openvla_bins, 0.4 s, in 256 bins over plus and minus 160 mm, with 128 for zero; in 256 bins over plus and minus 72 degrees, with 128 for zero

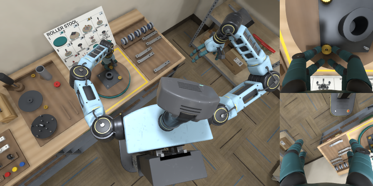R 340 -193 822, -9 35 93, -98 12 -14, 112, tips 19 -66 131, 19 66 131, -19 66 131, -19 -66 131. L -220 -202 1143, -9 35 93, -78 56 -28, 22, tips 19 19 130, 19 -19 131, -19 -12 129, -19 11 128. Base. Camera 1861, 9 -35 -93

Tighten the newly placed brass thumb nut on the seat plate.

128 128 128 128 128 128 255 128 128 128 128 128 128 128 128 128 128 128 128 140 128 129 120 159 212 14 128 126 128 128 129 128 128 131 127 128 126 128 128 128 128
